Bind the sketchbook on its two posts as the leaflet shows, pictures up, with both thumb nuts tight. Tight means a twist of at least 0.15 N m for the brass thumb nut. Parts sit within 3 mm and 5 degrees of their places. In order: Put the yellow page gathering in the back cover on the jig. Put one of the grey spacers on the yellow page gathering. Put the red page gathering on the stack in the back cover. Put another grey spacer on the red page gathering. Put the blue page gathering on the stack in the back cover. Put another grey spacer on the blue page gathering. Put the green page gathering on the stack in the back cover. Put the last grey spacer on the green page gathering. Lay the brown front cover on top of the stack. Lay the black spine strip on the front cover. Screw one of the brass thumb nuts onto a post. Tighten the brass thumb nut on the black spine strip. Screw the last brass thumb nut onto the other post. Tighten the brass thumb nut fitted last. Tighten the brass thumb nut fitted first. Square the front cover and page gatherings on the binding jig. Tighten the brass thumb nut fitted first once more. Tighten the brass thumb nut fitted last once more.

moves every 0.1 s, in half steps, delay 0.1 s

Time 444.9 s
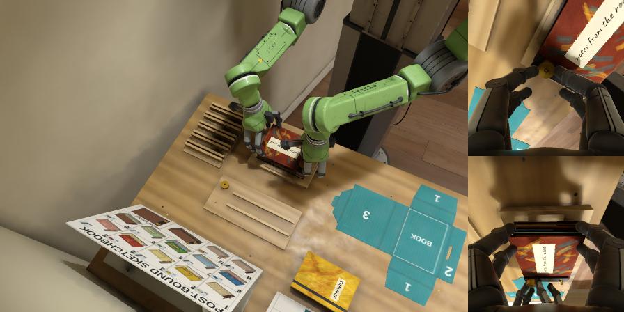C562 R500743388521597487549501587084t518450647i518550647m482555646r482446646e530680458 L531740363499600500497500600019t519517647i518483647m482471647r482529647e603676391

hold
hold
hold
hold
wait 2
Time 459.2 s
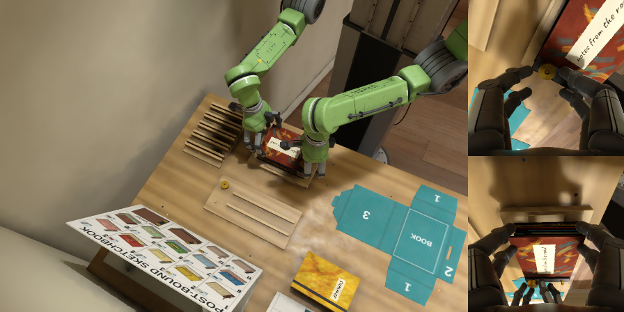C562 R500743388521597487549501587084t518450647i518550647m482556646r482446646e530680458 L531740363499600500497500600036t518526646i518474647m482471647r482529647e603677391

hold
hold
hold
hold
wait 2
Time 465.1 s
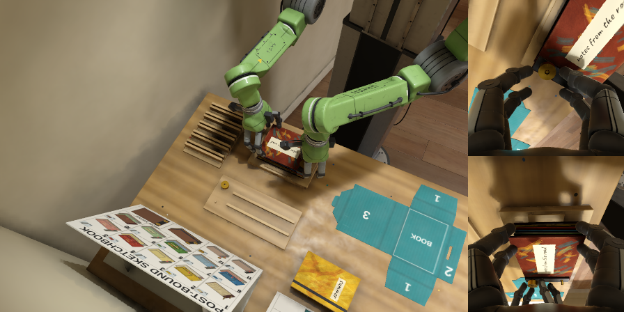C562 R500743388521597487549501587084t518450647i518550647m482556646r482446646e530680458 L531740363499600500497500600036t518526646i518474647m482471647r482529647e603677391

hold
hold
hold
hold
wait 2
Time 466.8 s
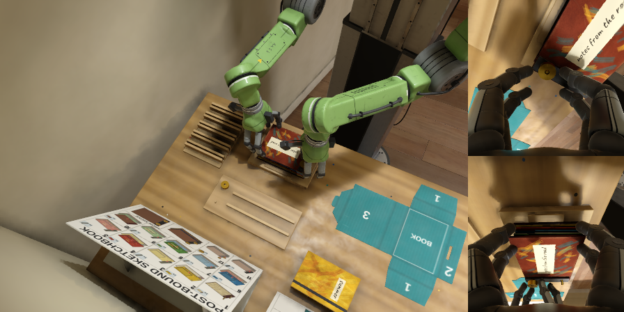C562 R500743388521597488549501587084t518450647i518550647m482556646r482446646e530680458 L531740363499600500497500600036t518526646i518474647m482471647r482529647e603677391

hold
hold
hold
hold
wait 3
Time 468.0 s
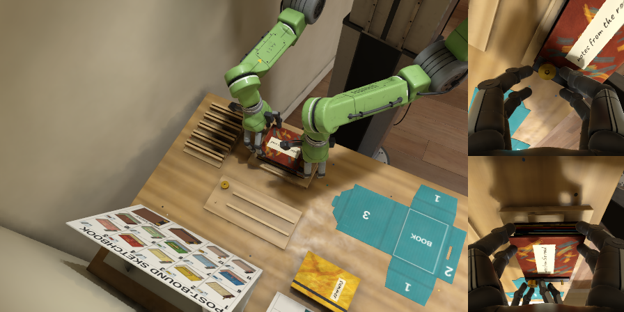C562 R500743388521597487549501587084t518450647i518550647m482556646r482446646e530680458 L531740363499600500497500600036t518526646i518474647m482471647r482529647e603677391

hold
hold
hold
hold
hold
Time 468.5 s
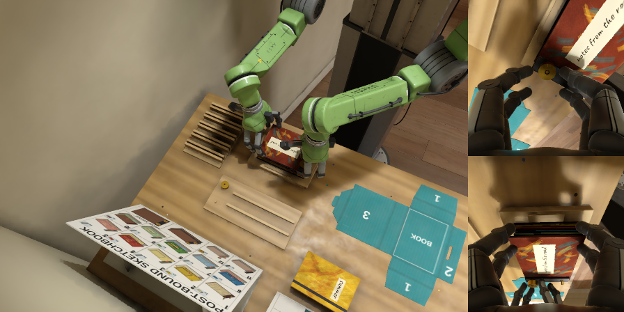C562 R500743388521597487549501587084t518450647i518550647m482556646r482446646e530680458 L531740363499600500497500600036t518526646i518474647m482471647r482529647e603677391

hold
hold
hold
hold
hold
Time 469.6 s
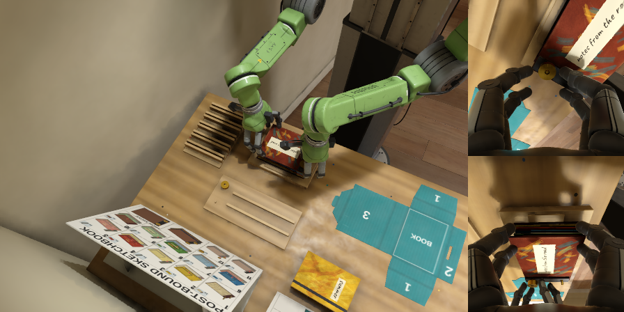C562 R500743388521597487549501587084t518450647i518550647m482556646r482446646e530680458 L531740363499600500497500600036t518526646i518474647m482471647r482529647e603677391

hold
hold
hold
hold
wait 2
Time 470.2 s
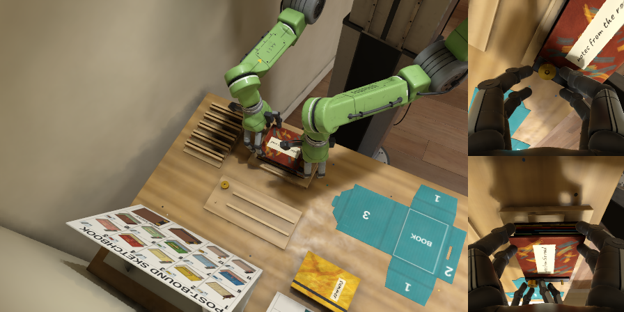C562 R500743388521597487549501587084t518450647i518550647m482556646r482446646e530680458 L531740363499600500497500600036t518526646i518474647m482471647r482529647e603677391

hold
hold
hold
hold
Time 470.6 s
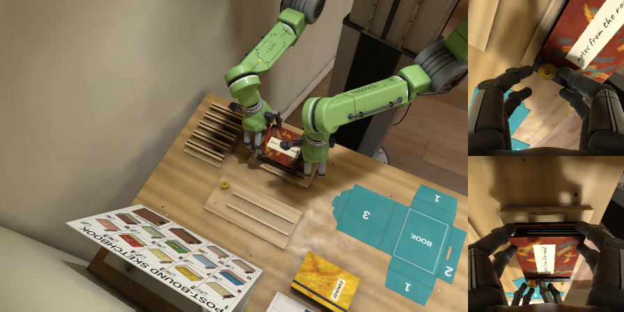C562 R500743388521597488549501587084t518450647i518550647m482556646r482446646e530680458 L531740363499600500497500600036t518526646i518474647m482471647r482529647e603677391

hold
hold
hold
hold
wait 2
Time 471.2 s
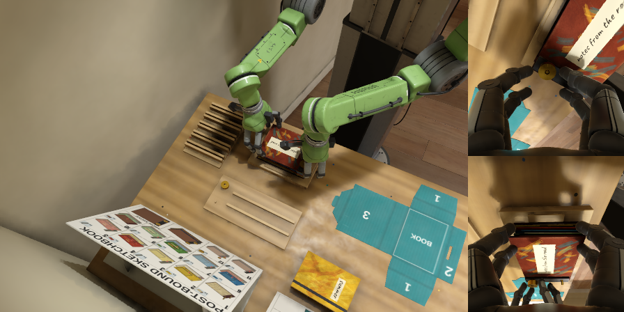C562 R500743388521597487549501587084t518450647i518550647m482556646r482446646e530680458 L531740363499600500497500600036t518526646i518474647m482471647r482529647e603677391

hold
hold
hold
hold
hold
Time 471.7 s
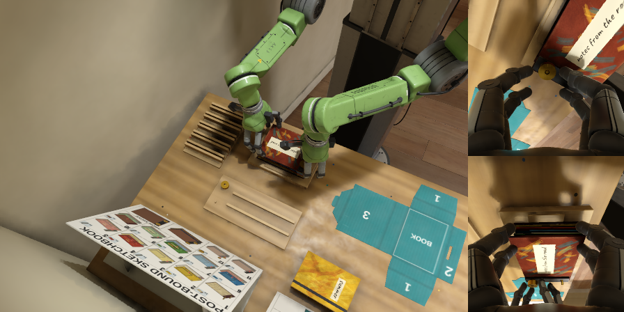C562 R500743388521597487549501587084t518450647i518550647m482556646r482446646e530680458 L531740363499600500497500600036t518526646i518474647m482471647r482529647e603677391

hold
hold
hold
hold
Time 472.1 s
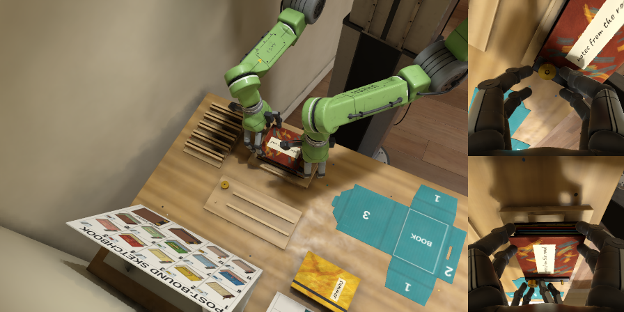C562 R500743388521597487549501587084t518450647i518550647m482556646r482446646e530680458 L531740363499600500497500600036t518526646i518474647m482471647r482529647e603677391

hold
hold
hold
hold
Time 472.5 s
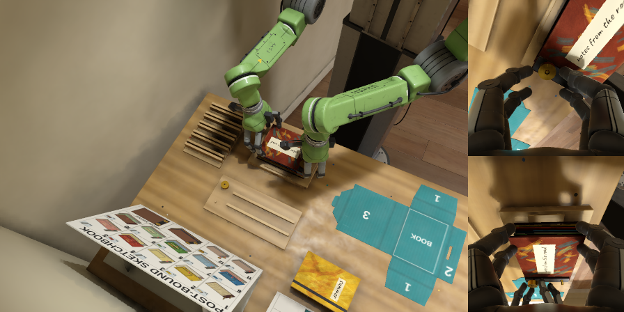C562 R500743388521597487549501587084t518450647i518550647m482556646r482446646e530680458 L531740363499600500497500600036t518526646i518474647m482471647r482529647e603677391

hold
hold
hold
hold
hold
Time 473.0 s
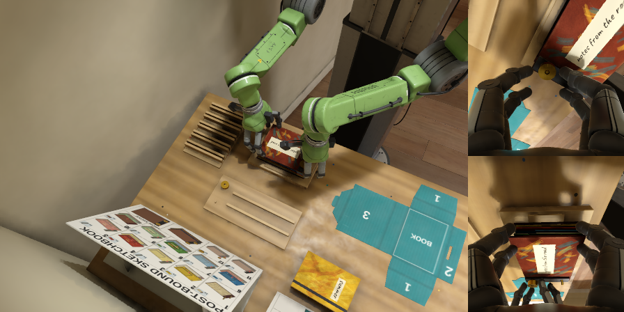C562 R500743388521597487549501587084t518450647i518550647m482556646r482446646e530680458 L531740363499600500497500600036t518526646i518474647m482471647r482529647e603677391

hold
hold
hold
hold
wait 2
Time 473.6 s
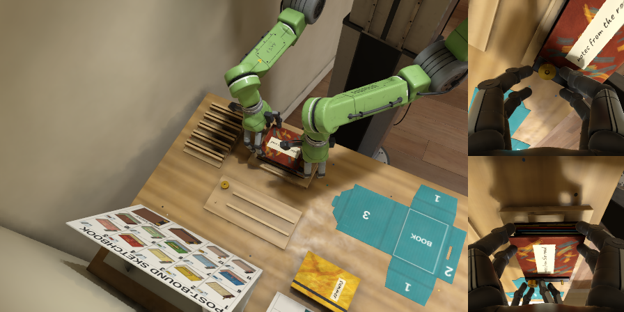C562 R500743388521597487549501587084t518450647i518550647m482556646r482446646e530680458 L531740363499600500497500600036t518526646i518474647m482471647r482529647e603677391

hold
hold
hold
hold
hold
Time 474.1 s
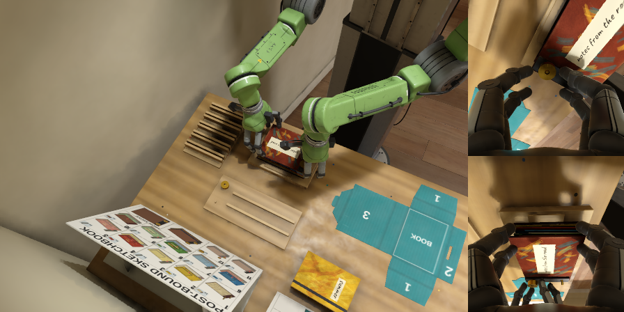C562 R500743388521597487549501587084t518450647i518550647m482556646r482446646e530680458 L531740363499600500497500600036t518526646i518474647m482471647r482529647e603677391

hold
hold
hold
hold
hold
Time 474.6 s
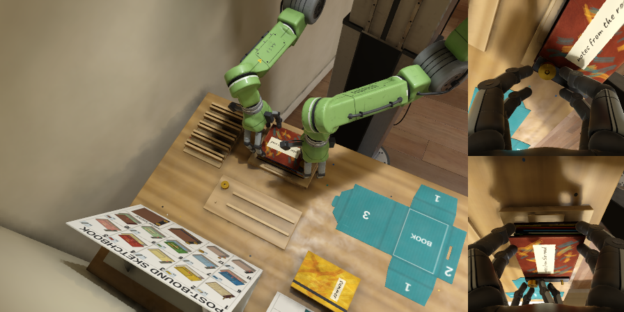C562 R500743388521597487549501587084t518450647i518550647m482556646r482446646e530680458 L531740363499600500497500600036t518526646i518474647m482471647r482529647e603677391

hold
hold
hold
hold
hold
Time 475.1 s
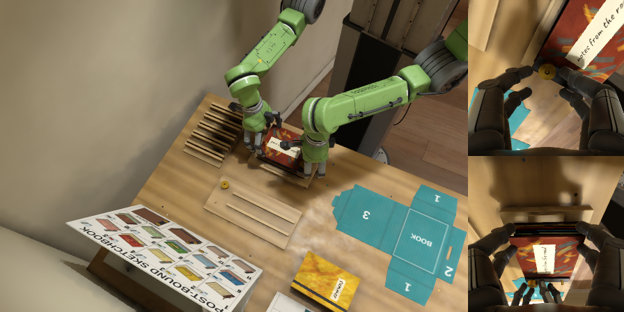C562 R500743388521597488549501587084t518450647i518550647m482556646r482446646e530680458 L531740363499600500497500600036t518526646i518474647m482471647r482529647e603677391

hold
hold
hold
hold
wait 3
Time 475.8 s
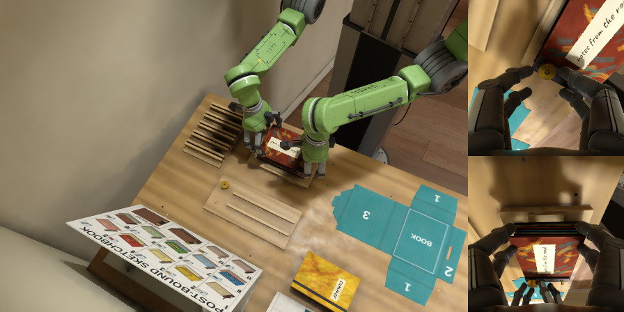C562 R500743388521597488549501587084t518450647i518550647m482556646r482446646e530680458 L531740363499600500497500600036t518526646i518474647m482471647r482529647e603677391

hold
hold
hold
hold
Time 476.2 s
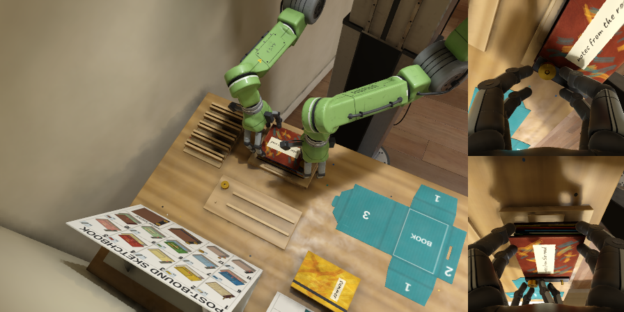C562 R500743388521597487549501587084t518450647i518550647m482556646r482446646e530680458 L531740363499600500497500600036t518526646i518474647m482471647r482529647e603677391

hold
hold
hold
hold
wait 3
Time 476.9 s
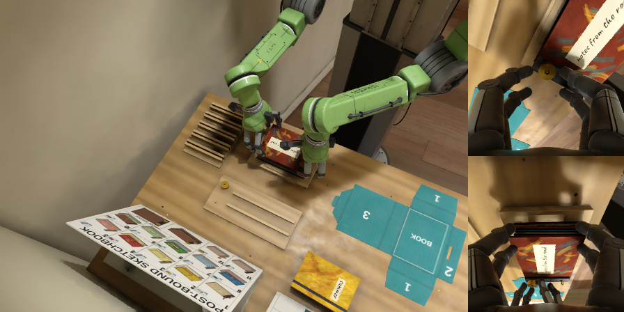C562 R500743388521597487549501587084t518450647i518550647m482556646r482446646e530680458 L531740363499600500497500600036t518526646i518474647m482471647r482529647e603677391

hold
hold
hold
hold
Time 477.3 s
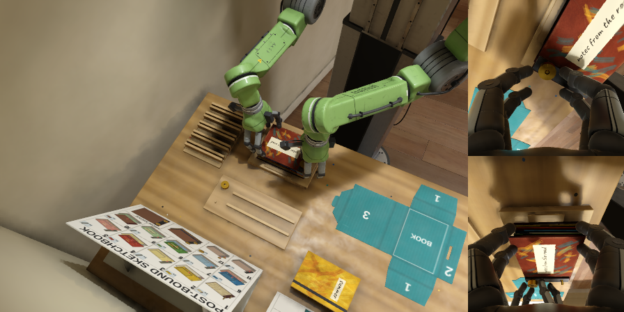C562 R500743388521597487549501587084t518450647i518550647m482556646r482446646e530680458 L531740363499600500497500600036t518526646i518474647m482471647r482529647e603677391

hold
hold
hold
hold
hold
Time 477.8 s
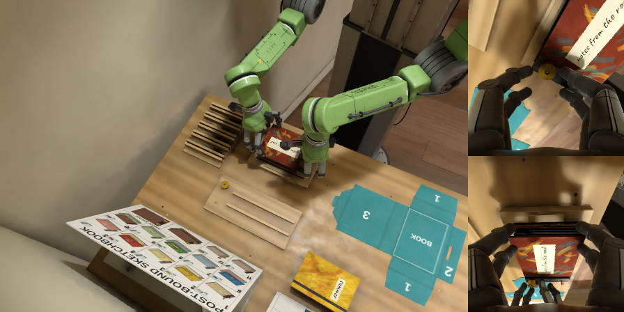C562 R500743388521597487549501587084t518450647i518550647m482556646r482446646e530680458 L531740363499600500497500600036t518526646i518474647m482471647r482529647e603677391

hold
hold
hold
hold
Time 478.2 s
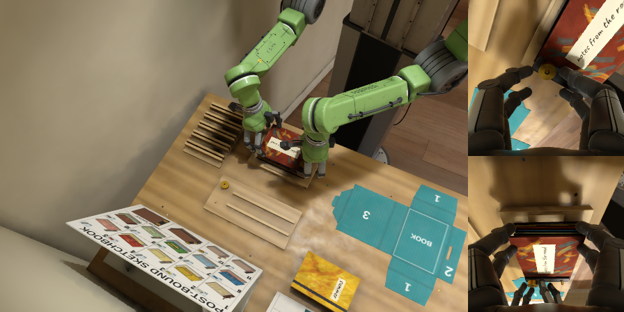C562 R500743388521597487549501587084t518450647i518550647m482556646r482446646e530680458 L531740363499600500497500600036t518526646i518474647m482471647r482529647e603677391

hold
hold
hold
hold
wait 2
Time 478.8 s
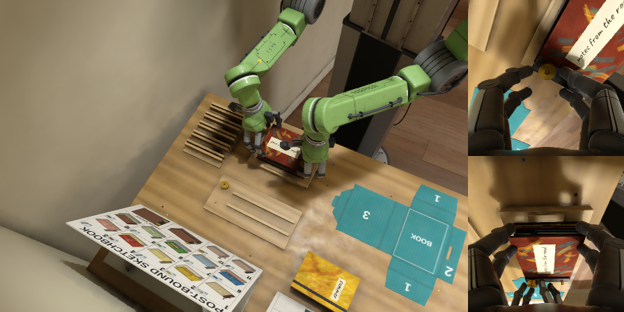C562 R500743388521597487549501587084t518450647i518550647m482556646r482446646e530680458 L531740363499600500497500600036t518526646i518474647m482471647r482529647e603677391

hold
hold
hold
hold
hold
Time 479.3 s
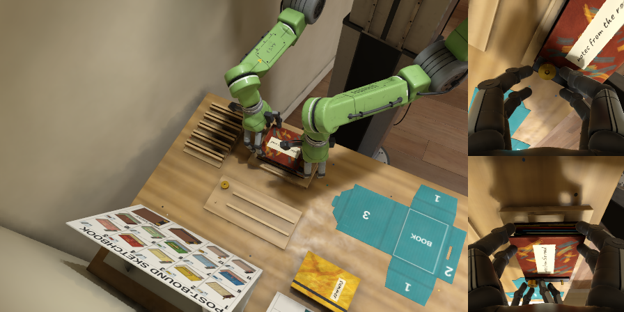C562 R500743388521597487549501587084t518450647i518550647m482556646r482446646e530680458 L531740363499600500497500600036t518526646i518474647m482471647r482529647e603677391

hold
hold
hold
hold
hold
